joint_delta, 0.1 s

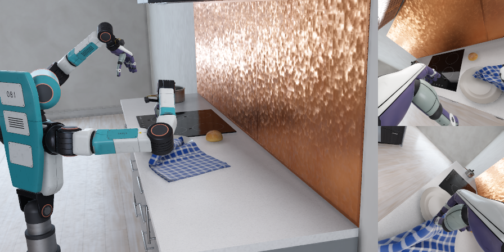R joints 89 62 -57 99 98 -80 -11, 539 -251 1076, 0 0 -100, 66 75 0, 0, tips 16 42 124, 17 56 121, 7 35 73, -8 28 65, -17 31 56. L joints 127 4 -68 61 74 -106 54, 560 -54 1314, 0 0 -100, -100 0 0, 93, tips 15 10 122, 21 -103 119, 4 -105 123, -13 -106 119, -28 -102 98. Torso joints 335. Camera -1073 -1523 1615, 80 55 -26, 56 -83 -5

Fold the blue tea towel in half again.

R512495472550482526565500t500516493i502488496m500498498r500500499l501499501 L503498501496500499498500 T498
